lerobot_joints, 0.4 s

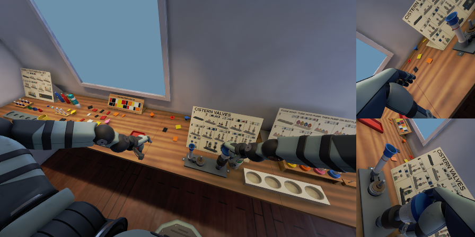R joints 128 21 21 113 7 12 -41, 509 -131 176, -1 0 -100, 87 50 -1, 48, tips 12 9 104, 18 70 105, 4 70 106, -11 70 102. L joints 148 64 14 135 35 26 -45, 416 288 192, 0 0 -100, -100 9 0, 81, tips 13 10 103, 18 -89 104, 3 -89 105, -11 -90 102. Torso joints 833. Base. Head 16 44. Camera 133 23 751, 69 20 -70, 28 -96 0
{"right_j1.pos": 127.6, "right_j2.pos": 21.3, "right_j3.pos": 21.4, "right_j4.pos": 113.1, "right_j5.pos": 7.0, "right_j6.pos": 12.2, "right_j7.pos": -41.1, "right_grip.pos": 60, "right_thumb_x.pos": 12.4, "right_thumb_y.pos": 9.1, "right_thumb_z.pos": 103.9, "right_index_x.pos": 17.7, "right_index_y.pos": 70.0, "right_index_z.pos": 105.0, "right_middle_x.pos": 3.5, "right_middle_y.pos": 69.6, "right_middle_z.pos": 105.5, "right_ring_x.pos": -10.5, "right_ring_y.pos": 70.3, "right_ring_z.pos": 102.4, "left_j1.pos": 147.6, "left_j2.pos": 64.2, "left_j3.pos": 13.8, "left_j4.pos": 135.1, "left_j5.pos": 34.6, "left_j6.pos": 26.5, "left_j7.pos": -45.1, "left_grip.pos": 100, "left_thumb_x.pos": 12.6, "left_thumb_y.pos": 10.3, "left_thumb_z.pos": 103.3, "left_index_x.pos": 17.8, "left_index_y.pos": -89.0, "left_index_z.pos": 104.3, "left_middle_x.pos": 3.4, "left_middle_y.pos": -89.5, "left_middle_z.pos": 105.3, "left_ring_x.pos": -10.6, "left_ring_y.pos": -90.1, "left_ring_z.pos": 102.1, "t1.pos": 833.4, "forward.pos": 0.0, "left.pos": 0.0, "turn_left.pos": 0.0, "pan.pos": 16.0, "tilt.pos": 43.9}

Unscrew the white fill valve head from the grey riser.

{"right_j1.pos": 126.2, "right_j2.pos": 5.1, "right_j3.pos": 32.0, "right_j4.pos": 113.2, "right_j5.pos": 43.2, "right_j6.pos": 17.7, "right_j7.pos": 22.4, "right_grip.pos": 59, "right_thumb_x.pos": 12.2, "right_thumb_y.pos": 9.2, "right_thumb_z.pos": 103.9, "right_index_x.pos": 17.7, "right_index_y.pos": 69.7, "right_index_z.pos": 105.0, "right_middle_x.pos": 3.5, "right_middle_y.pos": 69.5, "right_middle_z.pos": 105.6, "right_ring_x.pos": -10.5, "right_ring_y.pos": 70.5, "right_ring_z.pos": 102.4, "left_j1.pos": 147.7, "left_j2.pos": 64.2, "left_j3.pos": 13.8, "left_j4.pos": 135.1, "left_j5.pos": 34.7, "left_j6.pos": 26.5, "left_j7.pos": -45.1, "left_grip.pos": 100, "left_thumb_x.pos": 12.6, "left_thumb_y.pos": 10.3, "left_thumb_z.pos": 103.3, "left_index_x.pos": 17.8, "left_index_y.pos": -89.0, "left_index_z.pos": 104.3, "left_middle_x.pos": 3.4, "left_middle_y.pos": -89.5, "left_middle_z.pos": 105.3, "left_ring_x.pos": -10.6, "left_ring_y.pos": -90.1, "left_ring_z.pos": 102.1, "t1.pos": 833.2, "forward.pos": 0.1, "left.pos": 0.2, "turn_left.pos": 0.0, "pan.pos": 16.0, "tilt.pos": 43.9}
